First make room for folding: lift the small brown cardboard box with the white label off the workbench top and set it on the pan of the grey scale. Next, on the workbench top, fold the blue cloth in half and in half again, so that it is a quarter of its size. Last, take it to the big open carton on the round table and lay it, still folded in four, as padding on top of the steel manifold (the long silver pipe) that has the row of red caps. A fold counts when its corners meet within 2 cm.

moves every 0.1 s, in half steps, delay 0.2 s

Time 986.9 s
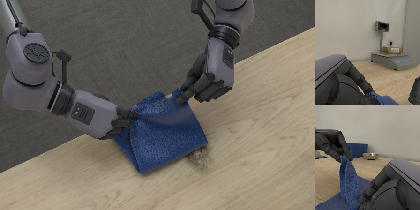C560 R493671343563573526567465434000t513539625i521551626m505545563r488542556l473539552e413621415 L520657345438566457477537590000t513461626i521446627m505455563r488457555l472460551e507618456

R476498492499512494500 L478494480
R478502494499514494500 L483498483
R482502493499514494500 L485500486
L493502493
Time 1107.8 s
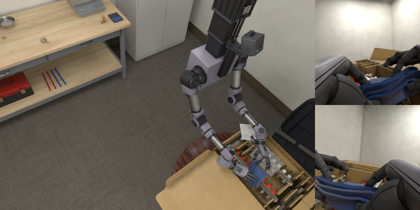C555 R696908391568572513559456432049t522537624i523575628m505627621r481631610l457616593e605861464 L715908406463572442459544580044t521466625i521441627m505373621r481369610l457384593e679862517

Ri501506500 Li501494501
Ri501506500 Li501494501
Ri501506500 Li501494501
Ri501506500 Li501494500
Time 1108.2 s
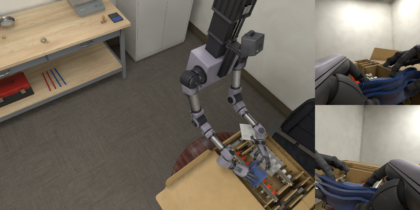C555 R696908391568572513559456432054t521535625i524583628m505627621r481631610l457616593e605861464 L715908406463572442459544580046t521464624i522433628m505373621r481369610l457384593e679862517

Ri501506499 Li501494500
Ri501506499 Li501494500
Ri501506499 Lt500501500i501494500
Ri501506499 Lt500501501i501494500
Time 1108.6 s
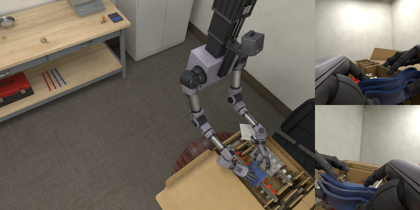C555 R696908391568572513559457432058t521535625i524591628m505627621r481631610l457616593e605861464 L715908406463572442459544580048t521463624i523426629m505373621r481369610l457384593e679862517

Ri501505499 Li501494500
Ri500503499 Li501494500
Ri500502499 Li501494500
Ri500502499 Li501494500
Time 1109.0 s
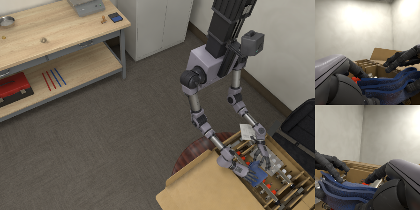C555 R696908391568572513559457432062t521535625i525598627m505627621r481631610l457616593e605861464 L715908406463572442459544580053t521464625i524418629m505373621r481369610l457384593e679862517

hold
Ri500501500 Li500498500
hold
hold
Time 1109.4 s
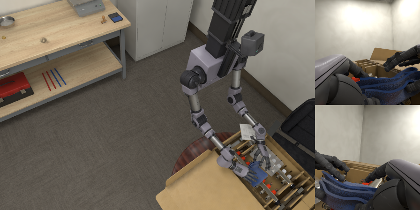C555 R696908391568572513559457432064t521535625i526601625m505627621r481631610l457616593e605861464 L715908406463572442459544580056t521464625i524412629m505373621r481369610l457384593e679862517

Rt500499500i500501500 Li500498500
Ri500501500 Li500498500
Li500498500
R498502502i500502500 L498504502502498502500i500498500
R495506509502498502500 L497510506505498506500i500498500
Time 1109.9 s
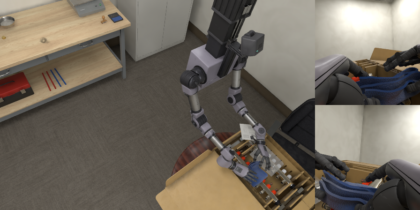C555 R696908391568572513559457432065t521535625i526603625m505627621r481631610l457616593e605861464 L715908406463572442459544580058t521464625i524409628m505373621r481369610l457384593e679862517

R491510513i500502499 L493514511507500507500i500498500
R493508511502498502500i500502499 L495512511507502505500i500498500
L496504504i500498500
Ri500503499 L500500500502500500500i500498500
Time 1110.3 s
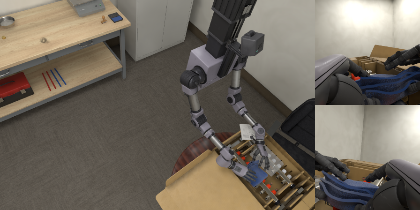C555 R694909393567573515560458432065t521534625i526602626m505627621r481631610l457616593e604862465 L714910408461573444457540581059t521464625i525407628m505373621r481369610l457384593e679862517

Ri500503499 Li500498500
L500500500i500498500
Li500498500
Li500498500
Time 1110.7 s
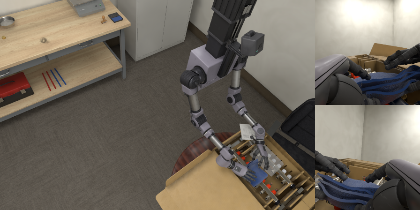C555 R694909393567573515561458432065t521534625i525601626m505627621r481631610l457616593e604862465 L714910408461574445457538582060t521464625i525405627m505373621r481369610l457384593e679862517

Li500498499
Li500498499
hold
R498500502 L498502502502500502500i500497500
R495502507502500502500 L496504504506502501500
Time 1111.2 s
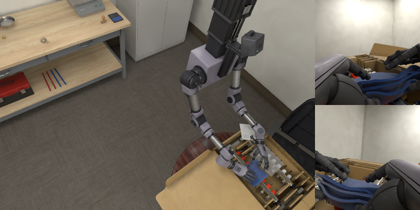C555 R694909393567573515561458432064t521534625i525601626m505627621r481631610l457616593e604862465 L714910408461574445457538582060t521464625i525405627m505373621r481369610l457384593e679862517

R491504513504498504500 L493506509508502503500
R489504515504498504500 L491504511511504505500i500496499
R490500517504498502500 L489502515511502507500i500495499
R490496517504498504500 L489498515511502505500
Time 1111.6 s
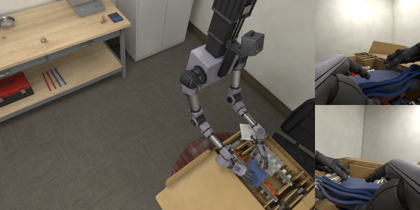C555 R693910394566573516561460432065t521534625i525601626m505627621r481631610l457616593e603863466 L714911409459575448458535583061t521464625i525403627m505373621r481369610l457384593e678862517

R488490517 L488498517508502503500
R488490517502498504500 L487494515506502503500i500498499
R486488520502498502500 L488492517504502502500i500498499
R488486519502496502500 L488490517502504500500t500501500
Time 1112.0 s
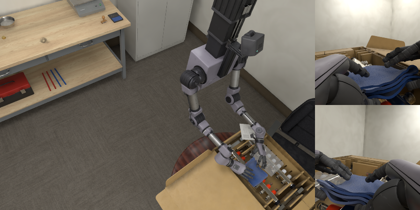C555 R691909398564574519563463432065t521534625i526602626m505627621r481631610l457616593e602864470 L711911412456577454458528586064t521464625i526398626m505373621r481369610l457384593e676863519

R490482517 L491484515498504500500i500497499
R493476511500498500500 L493478511496502500500i500497499
R497480506 L497482506
L496492502
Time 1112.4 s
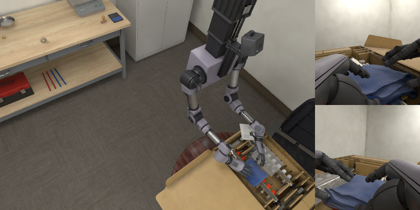C555 R688906402563575521565465433065t521534625i526602626m505627621r481631610l457616593e600865474 L709909416454577456459526588063t521465625i525400626m505373621r481369610l457384593e673865521

hold
hold
hold
hold
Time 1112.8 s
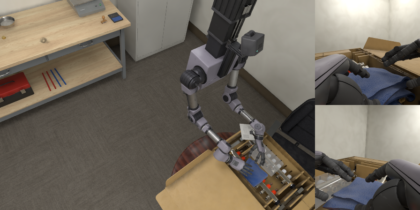C555 R688904402563575521565464433065t521534625i526602626m505627621r481631610l457616593e600866476 L708906416454577455460527587064t521465625i525400626m505373621r481369610l457384593e672865522

L505484506
L507470511500502500500
L512466519500504500500
L514472523502506500500
Ri500502499 L519478528504506502500
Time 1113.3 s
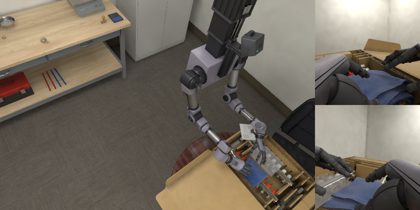C555 R688904402563575521565464433065t521534625i526602626m505627621r481631610l457616593e600866476 L709902418454577455460527588064t521465625i525400626m505373621r481369610l457384593e672865523

L519482530504508504500
L519486532504508504500
Ri500503499 L519486532504508504500
Ri500503499 L519488532504510504500
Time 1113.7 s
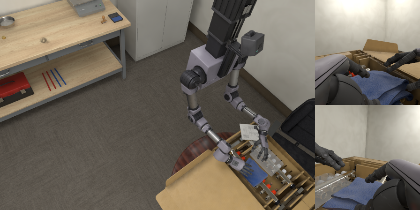C555 R688904402563575521565464433064t521534625i525600626m505627621r481631610l457616593e600866476 L712898424451577460464525590064t521465625i525400626m505373621r481369610l457384593e676866527

L519488530504510504500
L514492521
hold
hold
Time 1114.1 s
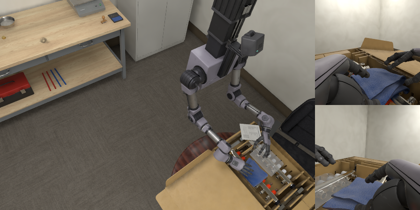C555 R688904402563575521565464433064t521535625i525600626m505627621r481631610l457616593e600866476 L716896430447577465469521593064t521465625i525399626m505373621r481369610l457384593e682866531

Rt500501500
hold
hold
L501506474498500498500
Rt500499500 L505514447496500498500
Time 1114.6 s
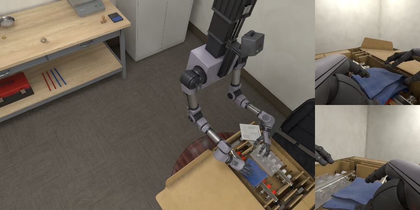C555 R688904402563575521565464433063t521535625i525600626m505627621r481631610l457616593e600866476 L717896431447577465469521593064t521465625i525399626m505373621r481369610l457384593e683866532

L507516433494500499500
L508516437494500499500
L506520441494498497500
Rt500501500 L508524439494498497500
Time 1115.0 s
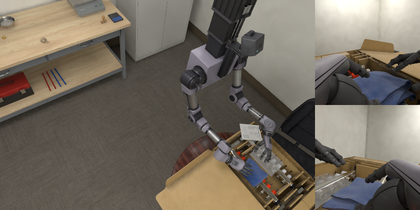C555 R688904402563575521565464433064t521535625i525600626m505627621r481631610l457616593e600866476 L717898421447576463470524592064t521465625i525399626m505373621r481369610l457384593e685864524

L508528437
L508532441496500498500
L507540451496500498500
Rt500499500 L506544459
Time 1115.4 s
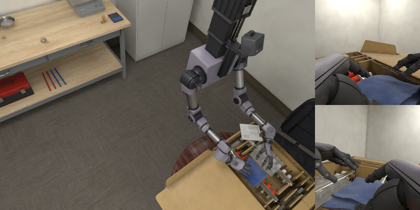C555 R688904402563575521565464433063t521535625i525600626m505627621r481631610l457616593e600866476 L719903408448576460470527591064t521465625i525399626m505373621r481369610l457384593e689858513

L504528476500498498500
hold
hold
Rt500501500 Li500498499
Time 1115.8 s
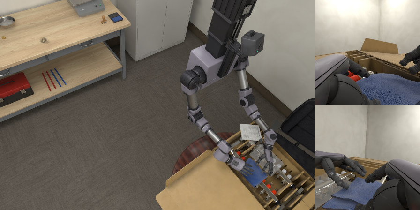C555 R688904402563575521565464433064t521535625i525600626m505627621r481631610l457616593e600866476 L720910401449575459470529591064t521465625i525399626m505373621r481369610l457384593e696849503

L500502500
L500508500
Rt500499500 L500512502i500497500
L498510504
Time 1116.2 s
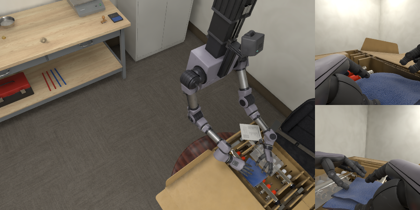C555 R688904402563575521565464433063t521535625i525601626m505627621r481631610l457616593e600866476 L720910401449575459470529591063t521465625i525401626m505373621r481369610l457384593e695849503

L496504504
L492502505i500499500
Rt500501500 L493500507i500501501
L493500507i500501500
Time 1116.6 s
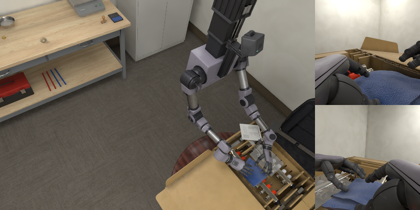C555 R688904402563575521565464433064t521534625i525601626m505627621r481631610l457616593e600866476 L719912401449575459470529591064t521465625i526398625m505373621r481369610l457384593e696849503

L492500505i500499500
L494500503i500499500
Rt500499500
hold
